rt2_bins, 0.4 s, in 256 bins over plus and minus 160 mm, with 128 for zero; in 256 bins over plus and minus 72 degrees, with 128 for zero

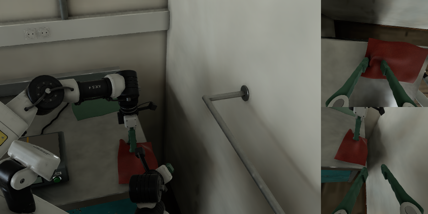R 602 -77 997, 77 22 -60, 60 -59 54, 44. L 754 139 908, 0 -6 -100, -76 -64 4, 40. Camera -129 -471 1878, 70 39 -59, 49 -87 2

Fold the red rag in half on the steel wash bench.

0 128 128 128 128 128 128 165 124 126 134 126 130 128 144
